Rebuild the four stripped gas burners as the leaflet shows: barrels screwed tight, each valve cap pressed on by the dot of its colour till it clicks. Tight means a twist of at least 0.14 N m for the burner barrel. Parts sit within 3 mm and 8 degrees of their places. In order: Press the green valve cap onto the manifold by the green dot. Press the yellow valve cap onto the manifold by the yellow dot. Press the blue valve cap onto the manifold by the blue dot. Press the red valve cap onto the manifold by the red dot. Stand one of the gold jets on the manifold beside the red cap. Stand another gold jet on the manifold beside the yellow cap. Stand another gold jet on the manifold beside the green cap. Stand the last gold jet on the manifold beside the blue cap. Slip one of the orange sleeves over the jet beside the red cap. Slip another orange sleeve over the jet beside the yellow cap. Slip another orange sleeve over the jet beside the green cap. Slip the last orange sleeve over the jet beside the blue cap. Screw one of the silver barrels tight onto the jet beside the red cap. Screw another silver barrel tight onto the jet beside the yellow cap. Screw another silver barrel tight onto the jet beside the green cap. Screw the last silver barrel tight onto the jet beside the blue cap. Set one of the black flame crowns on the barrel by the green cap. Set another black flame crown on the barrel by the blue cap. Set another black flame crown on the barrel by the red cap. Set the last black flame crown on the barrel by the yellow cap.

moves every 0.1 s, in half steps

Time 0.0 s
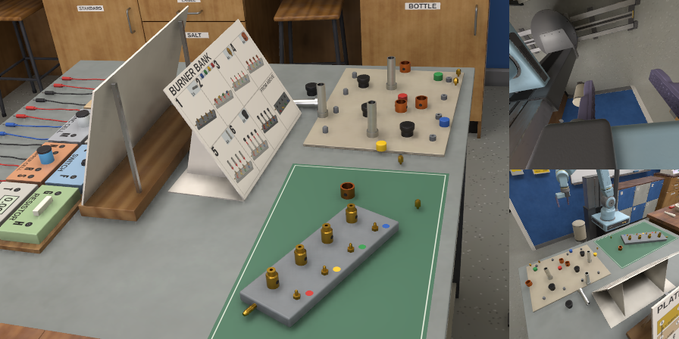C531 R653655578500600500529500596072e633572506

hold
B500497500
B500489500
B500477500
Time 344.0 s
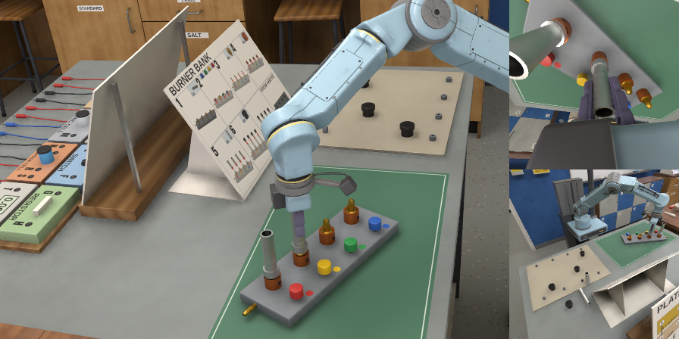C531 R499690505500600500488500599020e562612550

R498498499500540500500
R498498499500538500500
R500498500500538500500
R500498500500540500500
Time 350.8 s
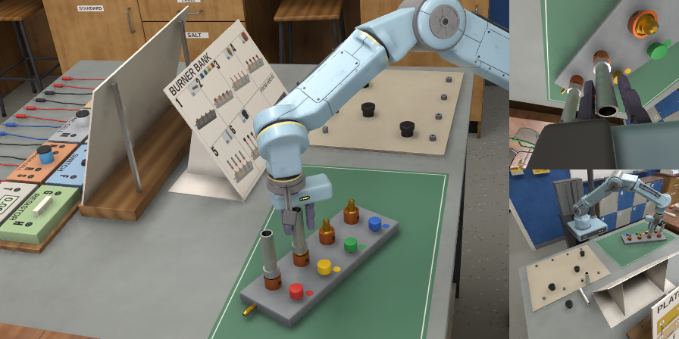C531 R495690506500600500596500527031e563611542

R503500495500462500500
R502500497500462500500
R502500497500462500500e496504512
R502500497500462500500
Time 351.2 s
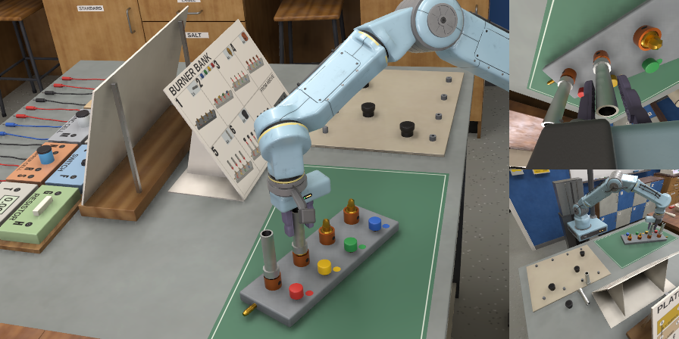C531 R496690505500600500584500554031e562611543

R502500497500462500500
R503500495500462500500
R502500497500462500500
R504500498500462500500
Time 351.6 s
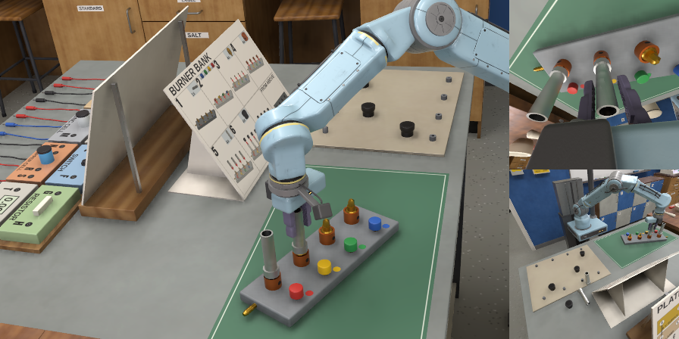C531 R496690505500600500565500576031e562612545

R505502496500462500500
R505502496500462500500
R504500498500462500500
R506500499500462500500
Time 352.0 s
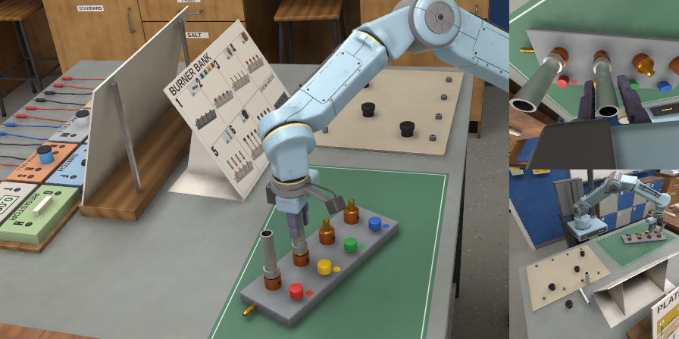C531 R497690504500600500543500590031e562612546

R506500499500462500500
R504500498500462500500
R504500498500462500500e496504512
R506500499500462500500e498504513
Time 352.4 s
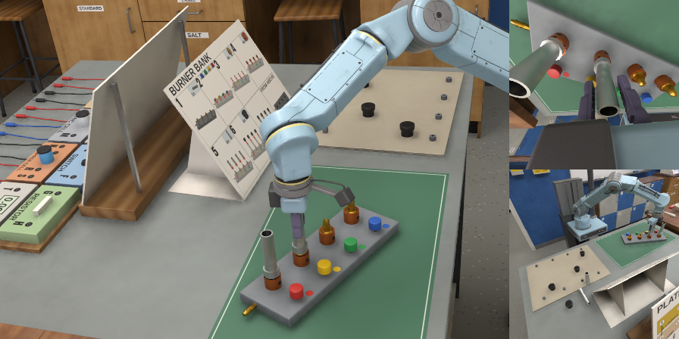C531 R498690504500600500512500599031e562612548

R504500501500462500500e500502510
R504498501500462500500e499500509
R506500502500462500500
R506500502500462500500
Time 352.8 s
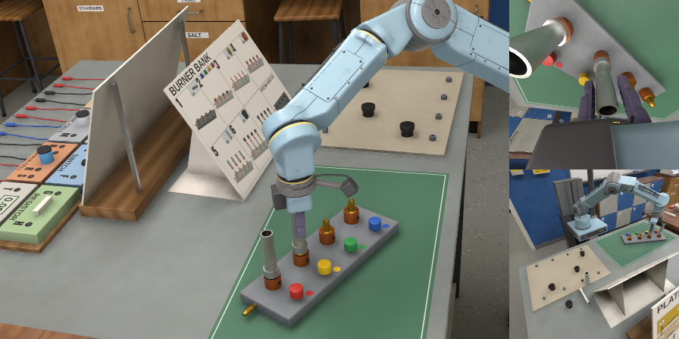C531 R500690504500600500482500598031e561612550

R504500501500464500500
R505500503500462500500
R505500503500462500500
R503498502500462500500
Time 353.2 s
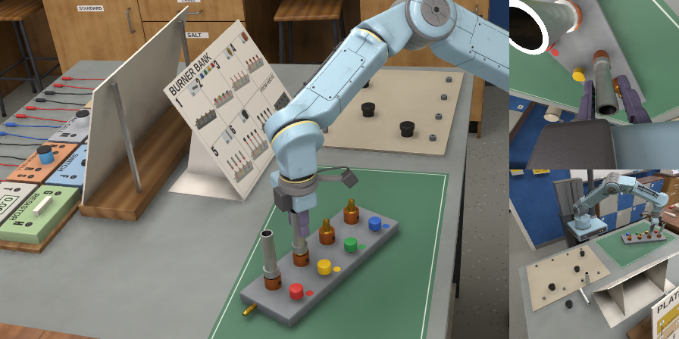C531 R501690505500600500455500589031e561612552

R503500502500462500500
R503500502500462500500
R503500502500462500500
R503500502500462500500
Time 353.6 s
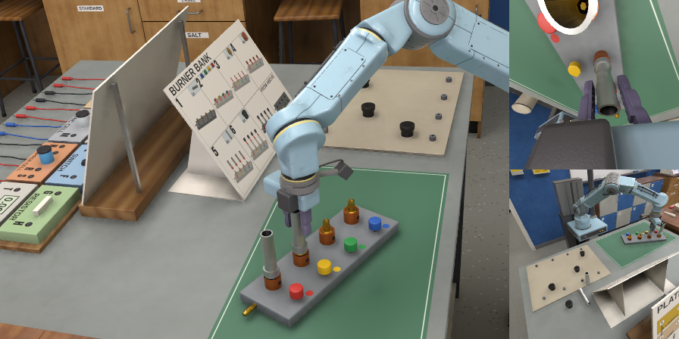C531 R501690505500600500431500572031e561612553

R502500504500464500500e498506513
R502500504500462500500e498506513
R502502504500462500500e497504510
R502500504500462500500e499502509
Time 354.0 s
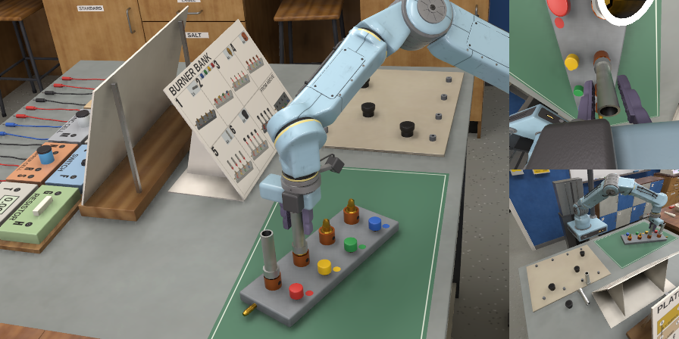C531 R502690506500600500413500549031e561613556

R502500504500462500500e499502509
R502500504500462500500e500502510
R501500506500462500500e500504510
R500500507500462500500e499504509
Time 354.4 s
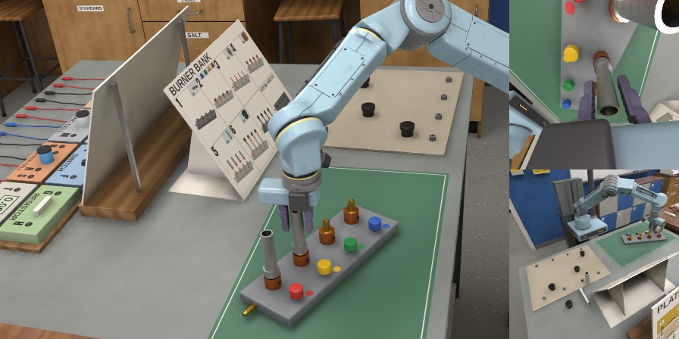C531 R502690507500600500403500525031e561614558

R501502506500464500500e499504509
R500500503500462500500
R499500504500462500500
R499500504500462500500
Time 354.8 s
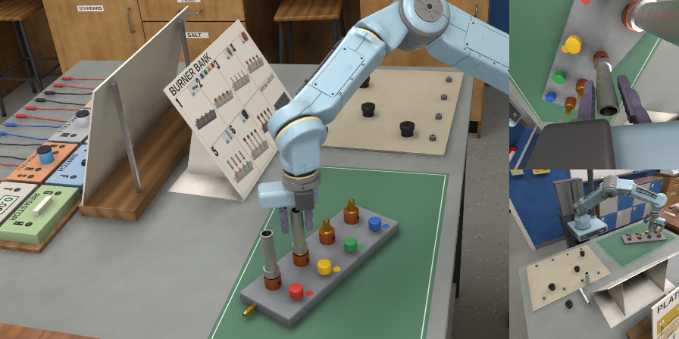C531 R502690508500600500400500493031e560615559

R499500504500462500500
R499500504500462500500
R497500505500462500500
R495500504500462500500
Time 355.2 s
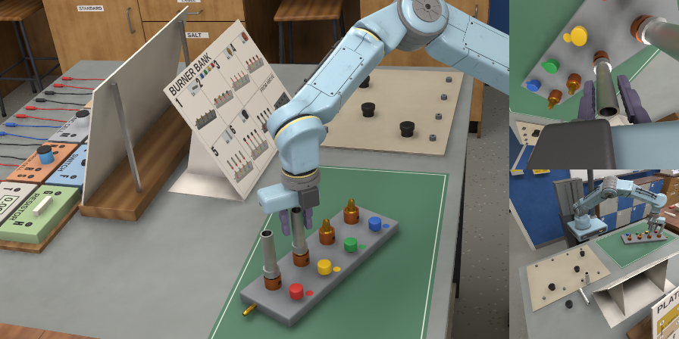C531 R502690509500600500407500464031e560615561

R494500501500462500500
R494500501500466500500
R496500499500480500500
hold
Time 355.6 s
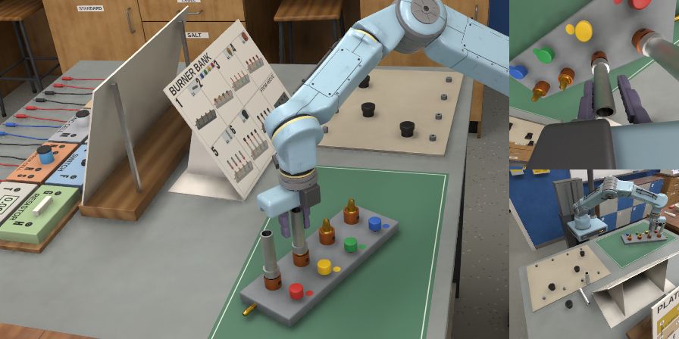C531 R501690509500600500416500446031e559616561

R500500500
R500500500500500500481
hold
hold
hold
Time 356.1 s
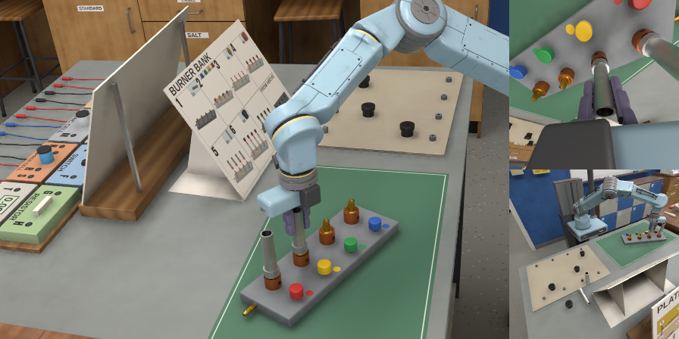C531 R501690509500600500416500446022e559616561

hold
hold
hold
hold
R501500498500516500500e499502504
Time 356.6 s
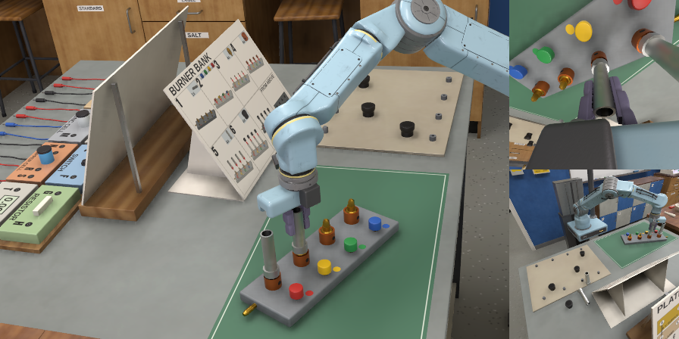C531 R501690509500600500416500446021e559616561

R501500498500532500500
R502500497500538500500
R502500497500540500500
R502500497500540500500
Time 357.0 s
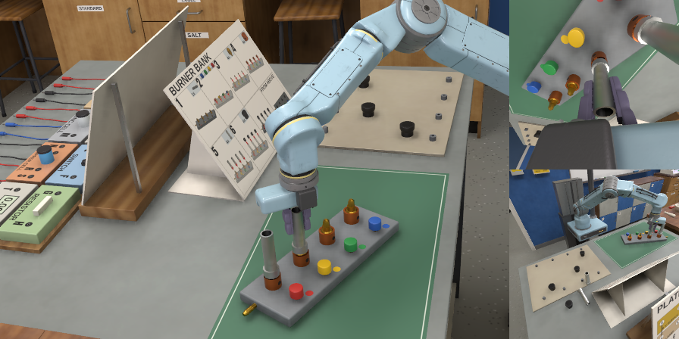C531 R501690508500600500404500474021e560616560

R502500497500540500500
R502500497500538500500
R502500497500538500500
R501500498500540500500
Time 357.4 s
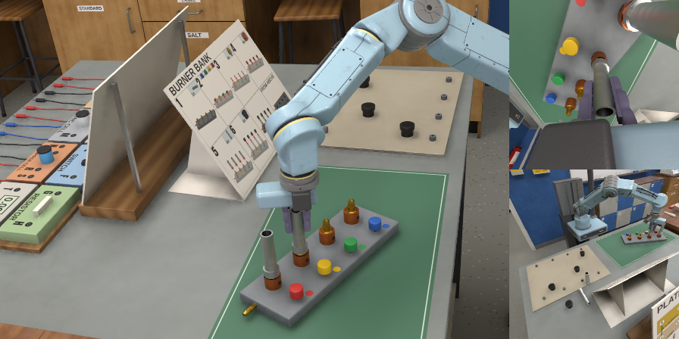C531 R501690507500600500400500503021e560615558

R501500498500540500500e500500500
R501500498500538500500
R501500498500538500500
R501500498500540500500
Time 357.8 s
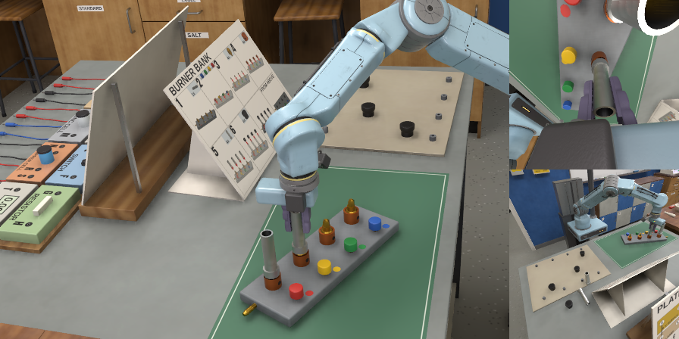C531 R501690507500600500405500532021e560614557

R501500498500540500500
R501500498500540500500
R501500498500540500500
R501500498500540500500
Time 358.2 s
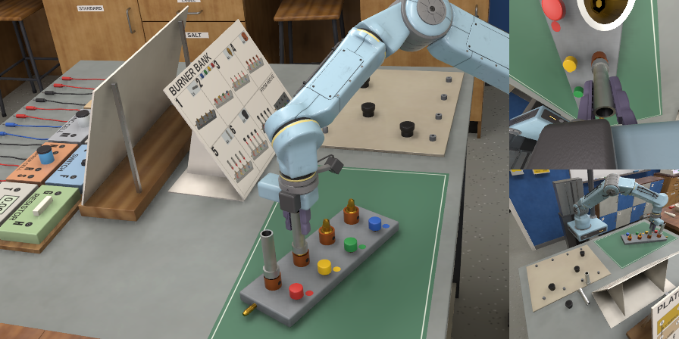C531 R501690506500600500419500559021e561614555

R501500498500538500500
R501500498500538500500
R501500498500540500500
R501500498500540500500e501500498
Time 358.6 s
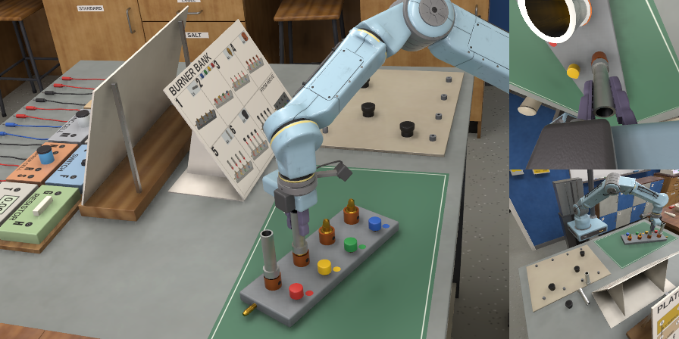C531 R500690505500600500437500578021e561613553

R501500498500538500500
R501500498500540500500
R501502498500540500500
R500500500500540500500
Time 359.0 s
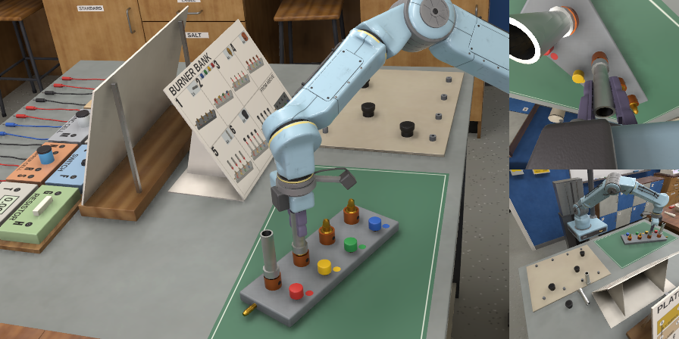C531 R499690505500600500466500594021e561613552

R500500500500540500500
R500500500500540500500
R500500500500538500500
R500500500500540500500
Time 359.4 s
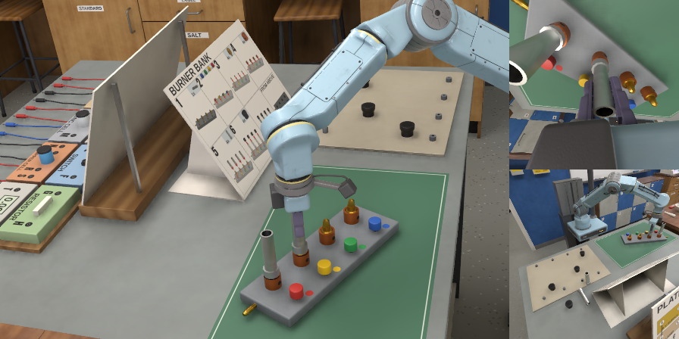C531 R499690505500600500495500600021e562612550

R500500500500540500500
R500500500500540500500
R500500500500538500500e500500497
R500500500500538500500
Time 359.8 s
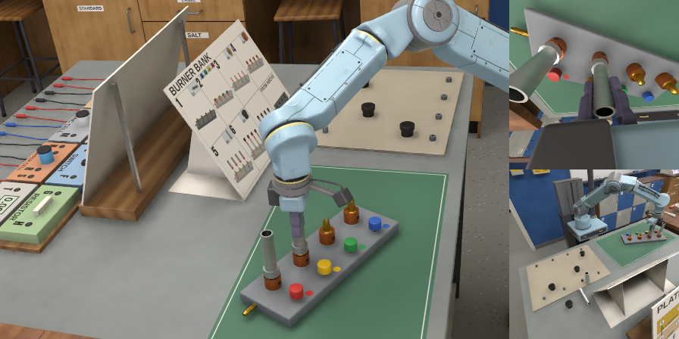C531 R498690505500600500525500597021e562612548

R500500500500540500500
R500502500500540500500
R500502500500538500500
R500502500500538500500
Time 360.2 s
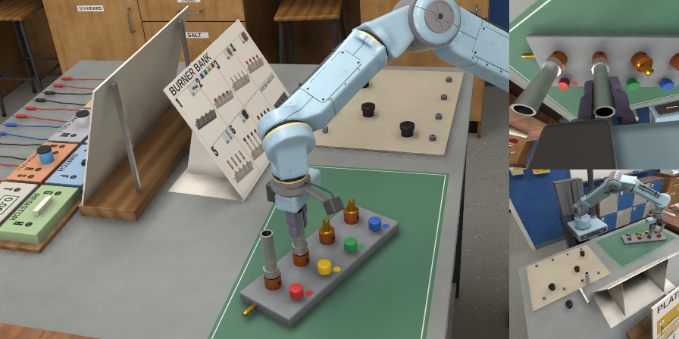C531 R497690505500600500552500585021e562612547

R499502502500540500500
R499502502500540500500
R499502502500540500500
R499502502500540500500
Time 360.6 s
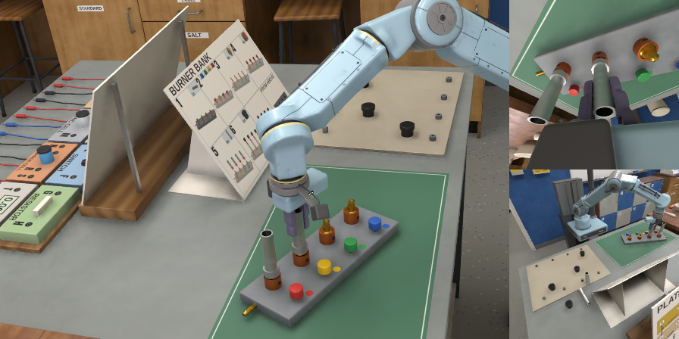C531 R496690506500600500575500566021e563611545

R500500503500538500500e501498498
R500500503500538500500
R500500503500538500500
R502500501500538500500
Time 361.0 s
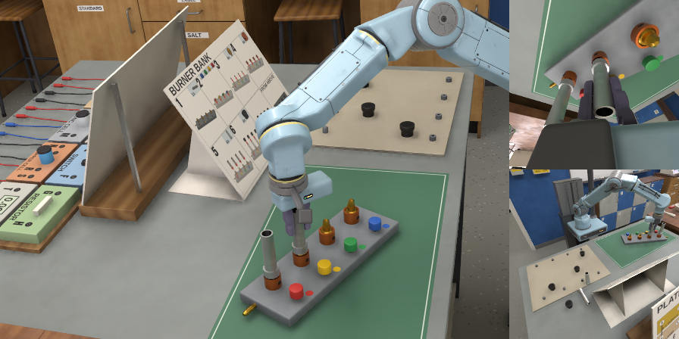C531 R496690506500600500591500541021e563611544

R502500501500540500500
R502500501500540500500
R502500501500538500500
R502500501500538500500
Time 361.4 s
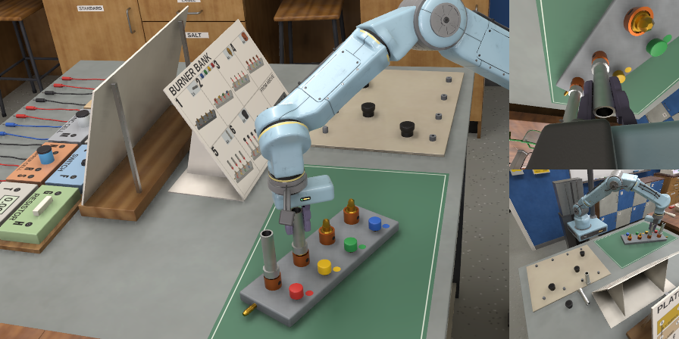C531 R496690507500600500599500516021e564610542

R502500501500540500500
R503500502500540500500
R503500502500538500500e503496500
R503500502500538500500e502498501
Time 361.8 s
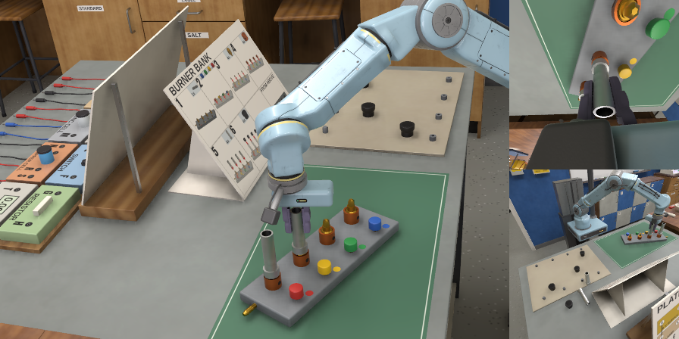C531 R496690508500600500599500483021e564609541

R503500502500538500500
R503500502500538500500
R503500502500538500500
R503500502500540500500
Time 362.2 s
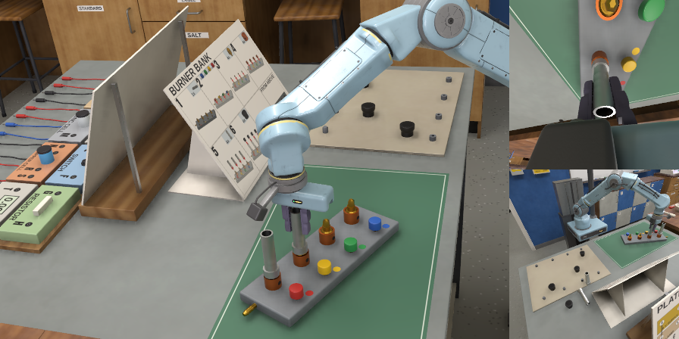C531 R496690509500600500589500455021e565609540

R503500502500540500500
R503500502500538500500
R505500503500538500500
R503500502500538500500
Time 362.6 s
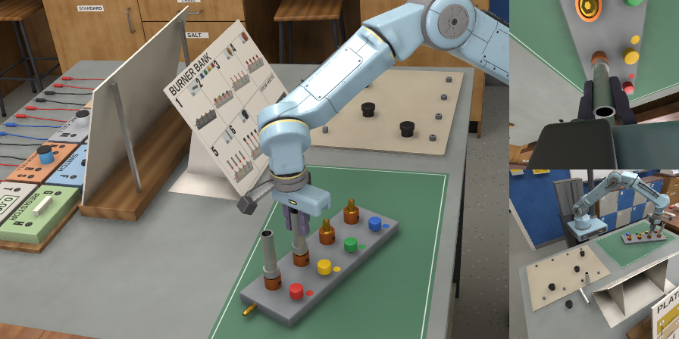C531 R496690509500600500574500433021e566608538

R504502501500538500500
R504502501500538500500
R503502502500538500500
R503500502500540500500
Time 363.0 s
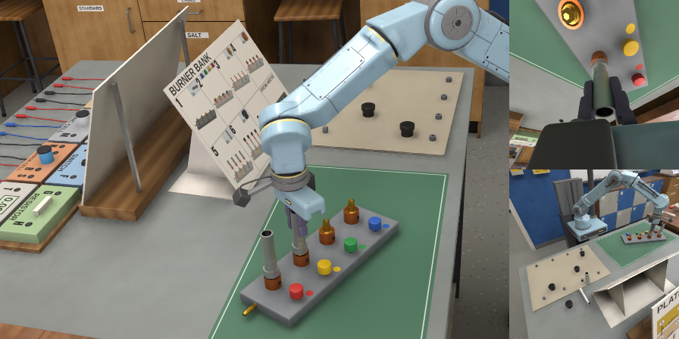C531 R497690510500600500548500412021e567607536

R504500501500536500500e504496498
R504500501500522500500
hold
hold
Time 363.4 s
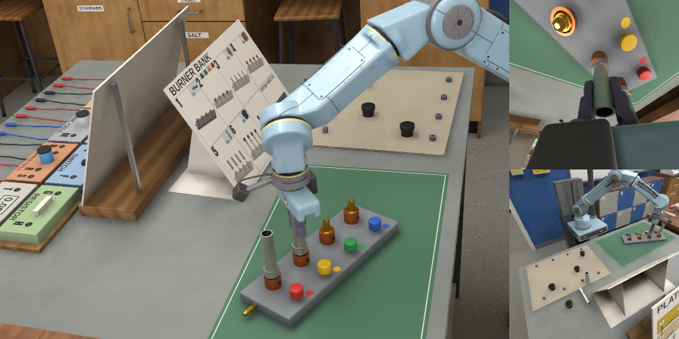C531 R497690510500600500535500406021e568606535

R502500501500500500514
R502500501500500500510
hold
R501500498500498500500
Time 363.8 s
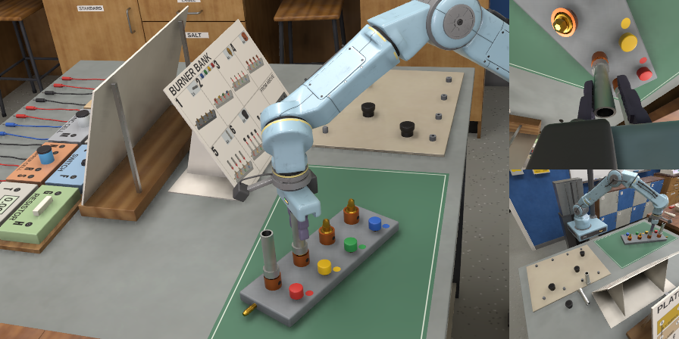C531 R498690510500600500535500406031e568606535

R498500499
R497500500500490500500
R496500502500482500500
R494500501500474500500
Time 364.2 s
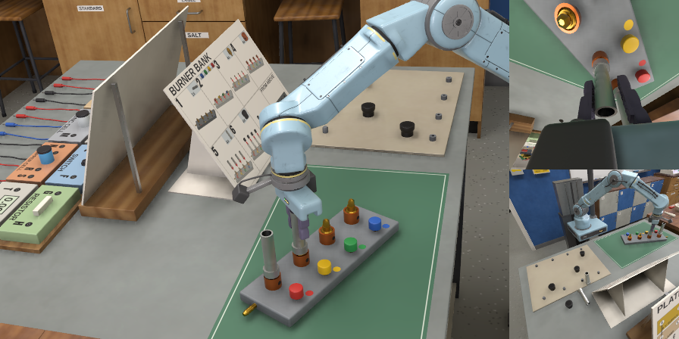C531 R497690510500600500542500409031e567607536

R494500498500466500500
R494500498500462500500
R495500497500460500500
R497500498500462500500
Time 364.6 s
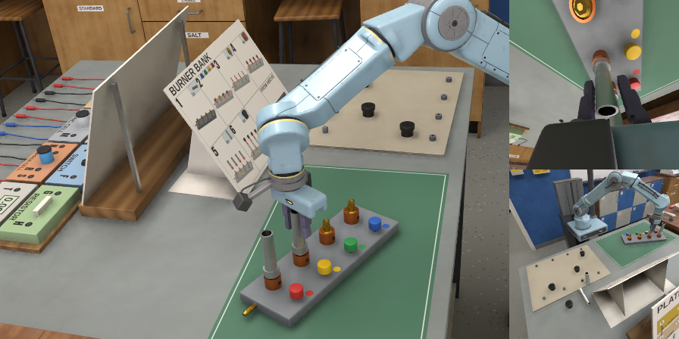C531 R496690510500600500568500427031e566608537

R498500496500462500500
R498500496500462500500
R498500496500462500500
R498500496500462500500
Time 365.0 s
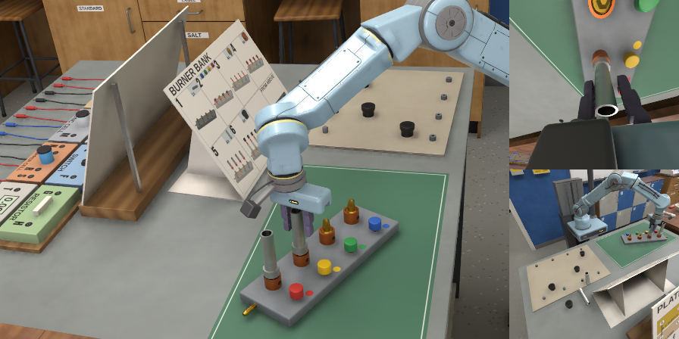C531 R495690509500600500586500449031e565609538

R498500496500464500500
R499500494500462500500e492506511
R499500494500462500500
R498500496500462500500
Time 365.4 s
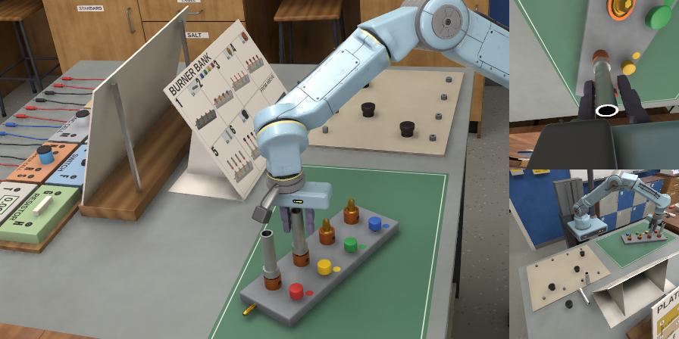C531 R495690508500600500596500473031e564610540

R499500494500462500500
R501500496500462500500
R501500496500462500500
R501502496500462500500
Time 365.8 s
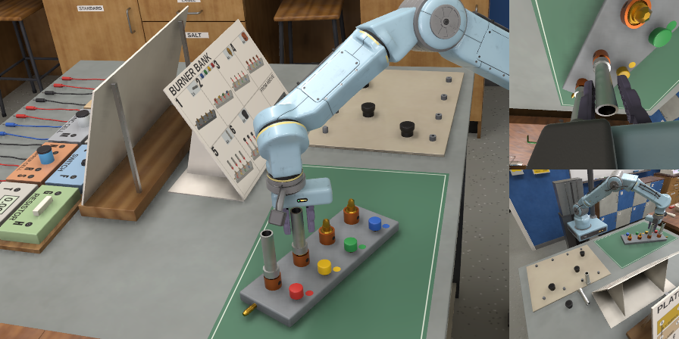C531 R495690507500600500600500502031e563611541

R501502496500464500500
R501500496500462500500
R502500497500462500500
R502500497500462500500
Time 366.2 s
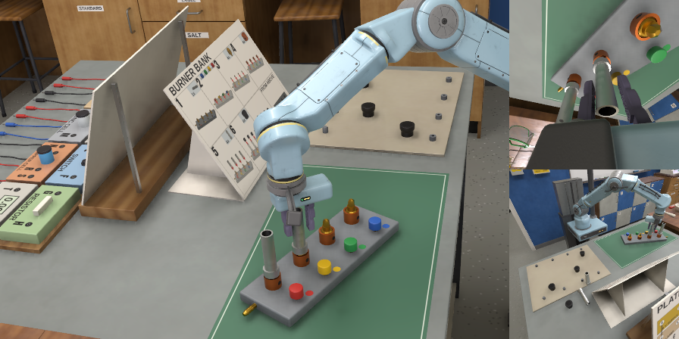C531 R495690506500600500594500534031e563611542

R502500497500462500500
R502500497500462500500
R503500495500462500500e496504509
R503500495500464500500e496504509
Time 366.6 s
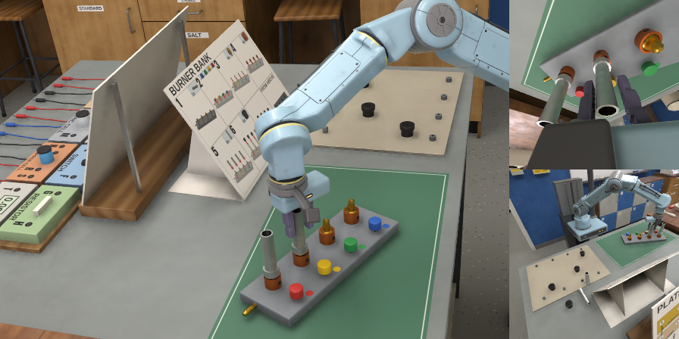C531 R496690505500600500580500560031e562612544

R502500497500464500500e497502508
R504500498500462500500e498502506
R504500498500462500500e498502506
R504500498500462500500e498502506
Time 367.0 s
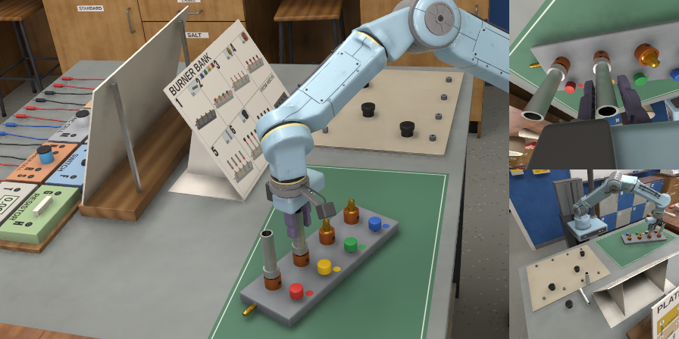C531 R497690505500600500560500580031e562612546

R505500496500462500500e498502506
R504500498502462501500e498502506
R503500500500462500500
R504500498500462500500
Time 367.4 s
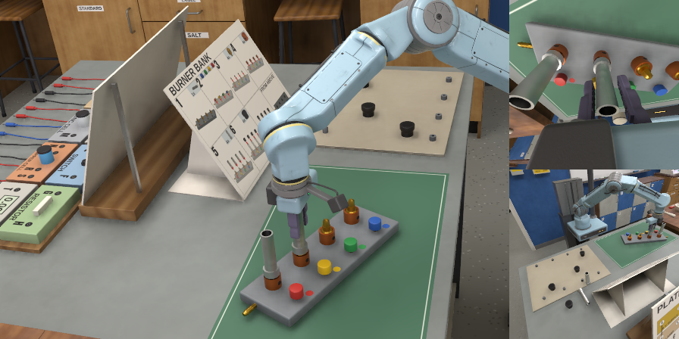C531 R497690504500600500534500594031e561612547

R506502499500462500500
R506500499500462500500
R504500501500464500500
R503500500500464500500
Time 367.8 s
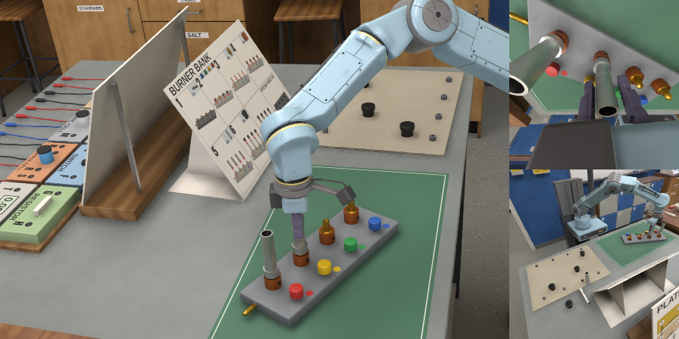C531 R498690504500600500509500600031e561612548

R503498500500462500500
R504500501500462500500
R506500502500462500500
R504500501500462500500
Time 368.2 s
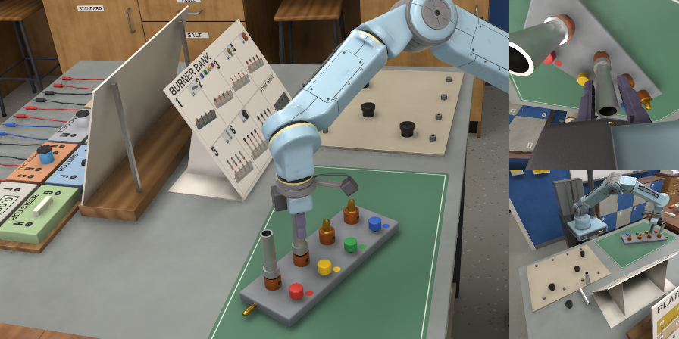C531 R499690504500600500480500598031e561613550

R504500501500462500500
R505500503500462500500
R505500503500462500500e497504515
R503500502500462500500
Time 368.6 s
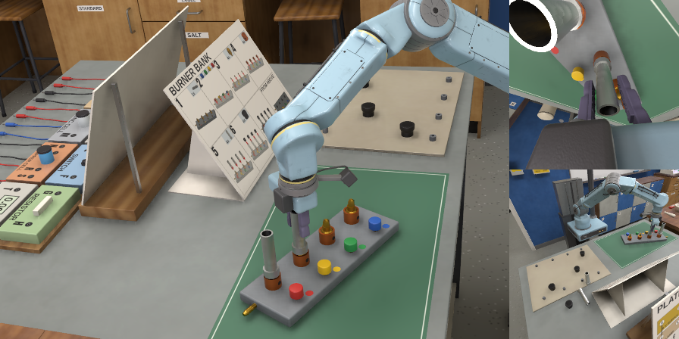C531 R500690504500600500452500588031e561613552

R503500502500462500500
R503500502500464500500
R503500502500464500500
R502500504500462500500
